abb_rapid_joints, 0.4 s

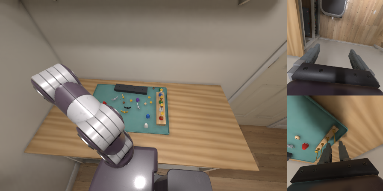R joints 34 1 57 100 -37 4 44, 360 -402 909, 25 -22 -94, 67 74 0, 25. L joints -16 10 13 104 0 54 16, 404 88 1074, 0 0 -100, 0 100 0, 94. Torso joints 717. Base. Head -86 52. Camera -53 -76 1586, 4 -61 -79, -100 -7 0
T_ROB_R: MoveAbsJ [33.9,0.7,56.6,99.6,-36.7,4.3,44.3], vmax, fine, tool0;
T_ROB_R: g_MoveTo 25.0;
T_ROB_L: MoveAbsJ [-16.3,9.5,13.0,103.7,0.0,53.8,16.3], vmax, fine, tool0;
T_ROB_L: g_MoveTo 94.0;
Set_torso [716.9];
Set_base [0.0,0.0,0.0];
Set_head [-85.9,52.1];

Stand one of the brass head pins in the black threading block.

T_ROB_R: MoveAbsJ [33.4,-2.6,68.1,91.0,-39.6,4.8,47.4], vmax, fine, tool0;
T_ROB_R: g_MoveTo 16.0;
Set_base [0.0,0.1,0.0];
Set_head [-85.8,52.1];
